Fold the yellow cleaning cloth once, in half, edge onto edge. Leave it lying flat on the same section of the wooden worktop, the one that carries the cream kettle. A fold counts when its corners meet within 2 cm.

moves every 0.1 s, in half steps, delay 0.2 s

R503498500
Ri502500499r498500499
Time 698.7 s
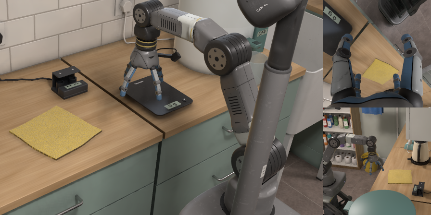C533 R506703586500600501426500433126t500427623i572500623m500572623r428500623e555648538

Ri509500496r491500496
Ri512500494r488500494
Ri520500488r480500488
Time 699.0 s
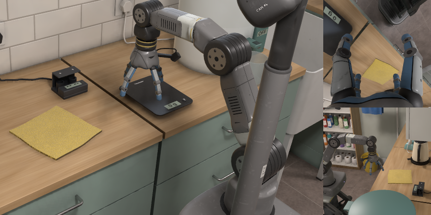C533 R506703586500600501426500433126t500427623i573500623m500572623r427500623e555648538

hold
Ri512500491r488500491
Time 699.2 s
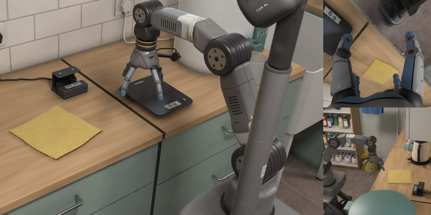C533 R506703586500600501426500433126t500427623i581500619m500572623r419500619e555648538

hold
hold
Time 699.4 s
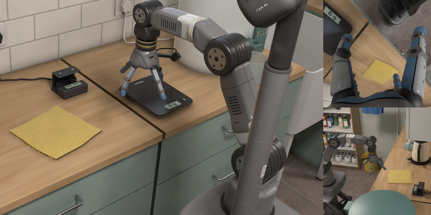C533 R506703586500600501426500433126t500427623i592500612m500572623r408500612e555648538

R500498497
R481506490501496501500
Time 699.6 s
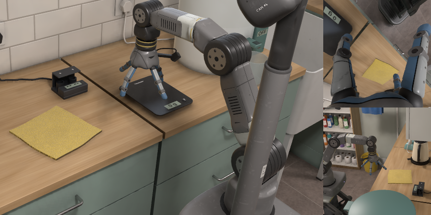C533 R506703586500600501426500433126t500427623i595500610m500572623r405500610e555648538

R460516484503490503500
R437530479502488504500
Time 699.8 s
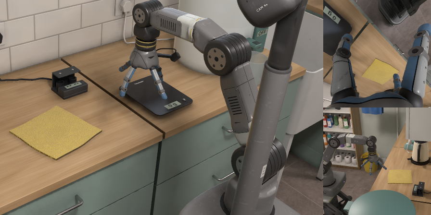C533 R505703586500600501426500433126t500427623i595500609m500572623r405500609e555648538

R422540475503490506500
R416548475504490504500
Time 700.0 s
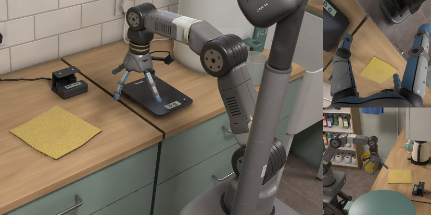C533 R500705584499600502429500430126t500427623i595500609m500572623r405500609e553649538

R417554476503488503500
R420558479502488504500
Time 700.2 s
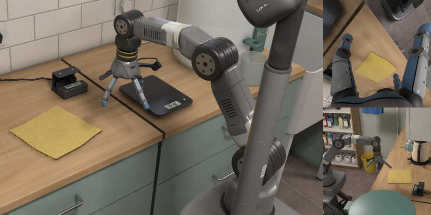C533 R490710581497600503432500427126t500427623i595500609m500572623r405500609e548652539

R423562479503490506500
R429566482503490506500
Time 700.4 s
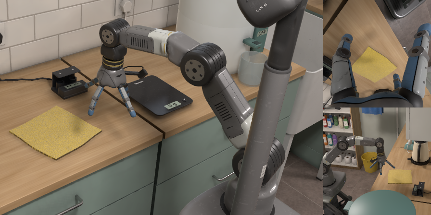C533 R481717579497600503435500424126t500427623i595500609m500572623r405500609e542657539

R433568486503490506500
R446564490
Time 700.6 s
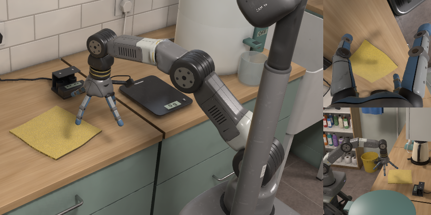C533 R472724577495600504438500422126t500427623i595500609m500572623r405500609e536662540

R460554492
R473540496
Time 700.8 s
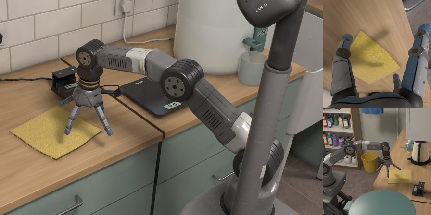C533 R465732575493600505441500419126t500427623i595500609m500572623r405500609e530669540

R484528499
R496512499
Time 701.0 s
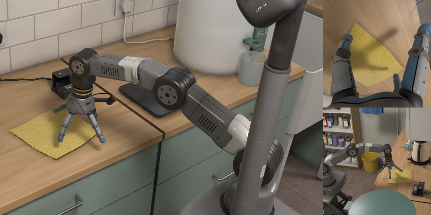C533 R461738575493600505441500419126t500427623i595500609m500572623r405500609e526676541

R501502499
hold
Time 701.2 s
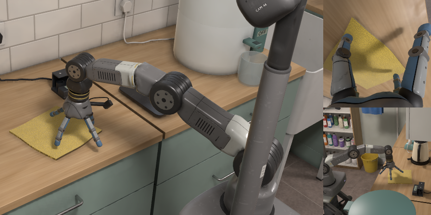C533 R459741575493600505441500419126t500427623i595500609m500572623r405500609e525680541

hold
hold
hold
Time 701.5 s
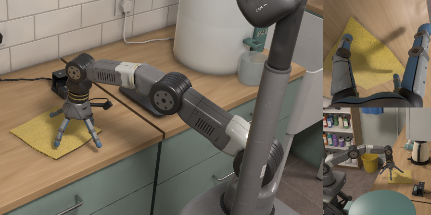C533 R459741575493600505441500419126t500427623i595500609m500572623r405500609e524680541

R506494500
hold
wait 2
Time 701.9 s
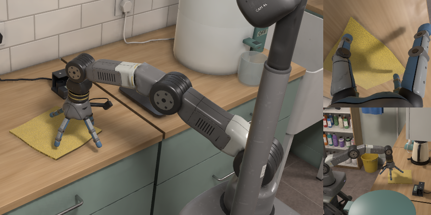C533 R459740575493600505441500419126t500427623i595500609m500572623r405500609e525680541

R503506500
R504514501
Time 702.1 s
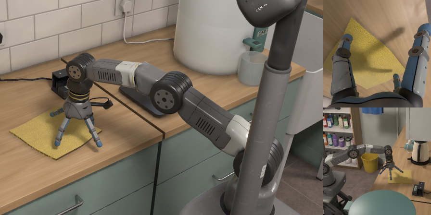C533 R459740575493600505441500419126t500427623i595500609m500572623r405500609e525679541

R504518501
R503518500
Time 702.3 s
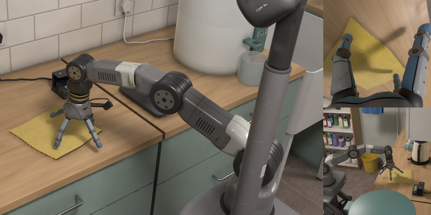C533 R459742575493600505441500419126t500427623i595500609m500572623r405500609e525680541

R503514500
R504508498
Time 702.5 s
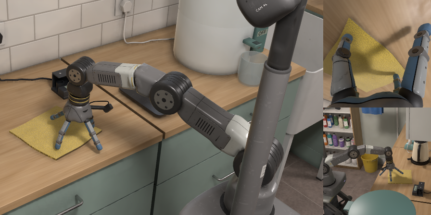C533 R460744575493600505441500419126t500427623i595500609m500572623r405500609e525680541

R511504497
R518504495499500499500
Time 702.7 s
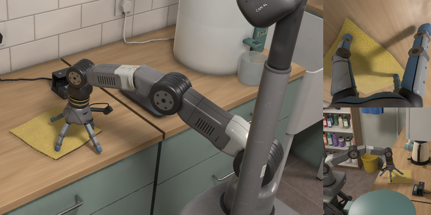C533 R460745575493600505441500419126t500427623i595500609m500572623r405500609e524680541

R528502494497500497500
R537502491497500497500
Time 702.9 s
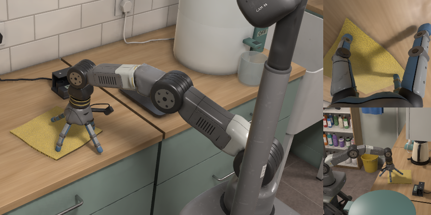C533 R460745575492600505441500419126t500427623i595500609m500573623r405500609e525679541

R539502491497500497500
R539502491497500497500
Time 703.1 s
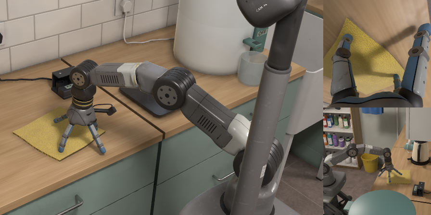C533 R463745574493600505441500419126t500428623i595500609m500573623r405500609e526676541

R539502491497500497500
R539502491497500497500
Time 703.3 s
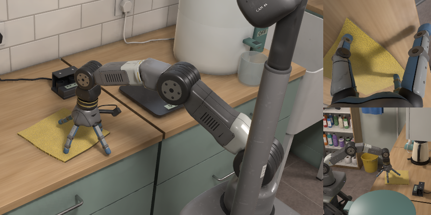C533 R467745573494600504441500419126t500428623i595500609m500573623r405500609e528672540

R539502491497500497500
R539502491497500497500
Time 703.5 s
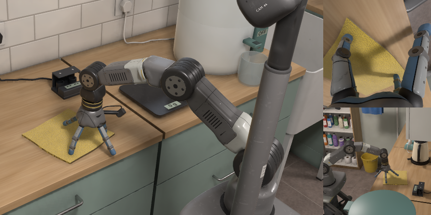C533 R471745572495600503441500419126t500428623i595500609m500573623r405500609e532667539

R532502492497500497500
R525502494
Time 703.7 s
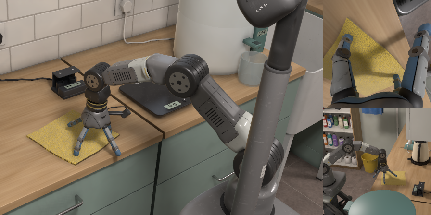C533 R474745571496600503441500419126t500428623i595500609m500573623r405500609e533665539

R515496495
R508486497t500499500
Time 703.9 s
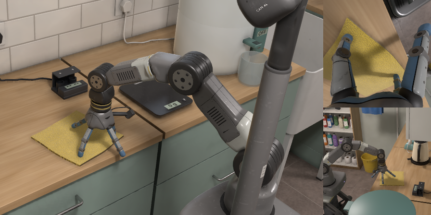C533 R477745570496600503441500419126t500428623i595500609m500573623r405500609e534663538

R504476498499500499500
R500470500500502500500
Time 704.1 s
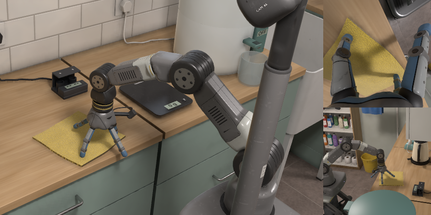C533 R478745570497600502441500419126t500427623i595500609m500573623r405500609e535662538

R483478498503504500500t500501500
R463486495506506500500
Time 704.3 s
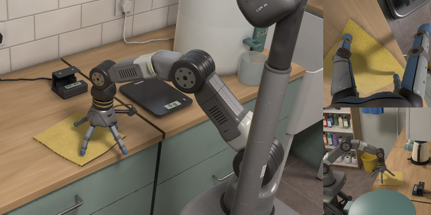C533 R478741570497600502441500419126t500427623i595500609m500573623r405500609e536661538

R450492494507508498500
R445494494508510500500
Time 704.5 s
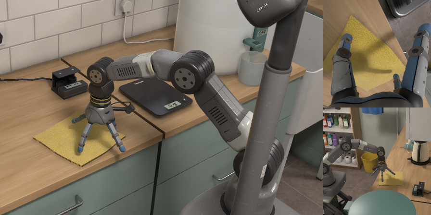C533 R475740569497600503440501420126t500427623i595500609m500573623r405500609e535661537

R443492493508510500500
R446492493507508501500
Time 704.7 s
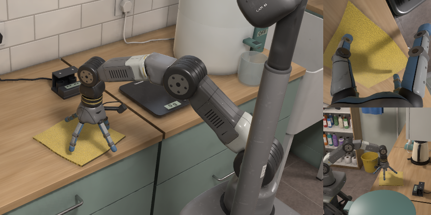C533 R469740569498600506437504422126t500428623i595500609m500573623r405500609e532665537

R456494494507508501500
R469494495507508501500
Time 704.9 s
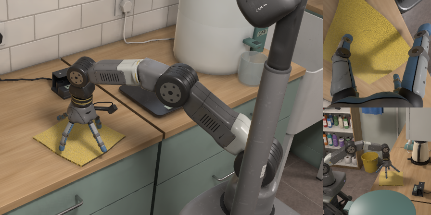C533 R463739568499600509434506425126t500428623i595500609m500573623r405500609e527671536

R483494498506506500500
hold
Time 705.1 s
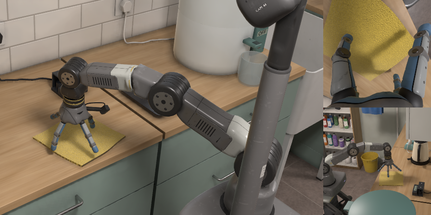C533 R458739568499599512432508427126t500428623i595500609m500573623r405500609e523678536

R503498500
hold
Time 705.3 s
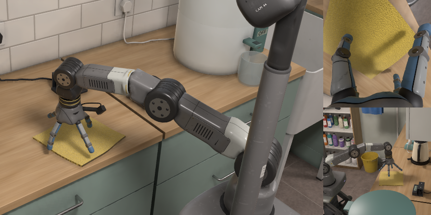C533 R457738568500599514431510429126t500428623i595500609m500573623r405500609e521682535

hold
R503512500500494500500
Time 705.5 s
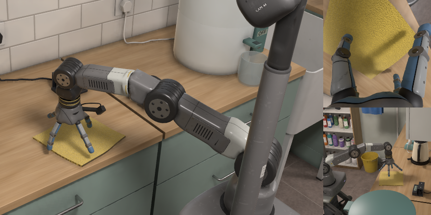C533 R457738568500599514431510429126t500428623i595500609m500573623r405500609e521683535

R501526501500488500500
R504528504
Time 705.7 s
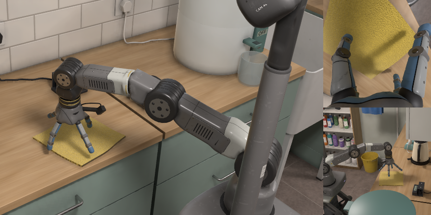C533 R457739568499599514431510428126t500428623i595500609m500573623r405500609e521682535

R507524507
R507518507
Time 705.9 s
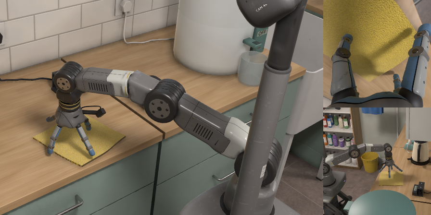C533 R456742568499599514434510425126t500428623i595500609m500573623r405500609e521683535

R510514507
R510514510
